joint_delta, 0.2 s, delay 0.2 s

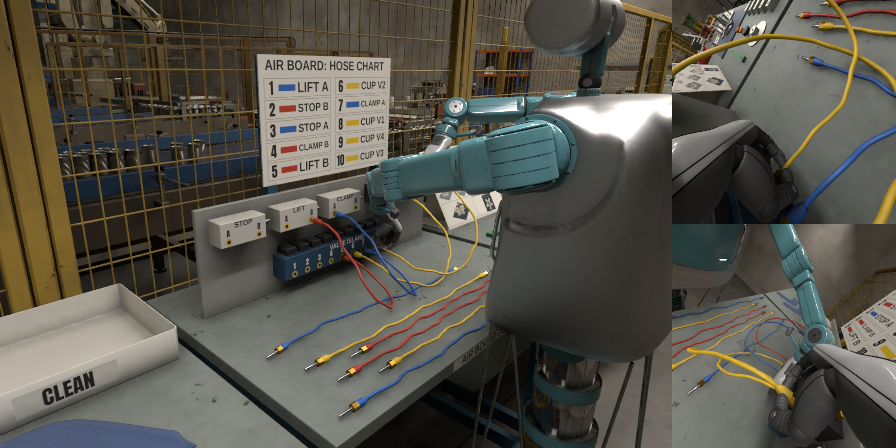R joints 102 50 -100 84 128 -67 -65, 497 -218 236, 2 1 -100, 1 100 1, 1, tips 18 35 106, 18 58 107, 7 45 63. L joints 77 -11 -93 33 89 -55 -54, 559 -61 48, 22 28 -93, 1 96 29, 0, tips 18 -37 105, 19 -52 107, 6 -45 63. Torso joints 379. Base. Camera -265 934 541, 68 -67 -30, -70 -71 0

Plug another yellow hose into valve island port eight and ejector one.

R496493501485502496493499t502517491i504483490m500500500 L499480510450510497466501t502480487i504519486m500500500 B500500500
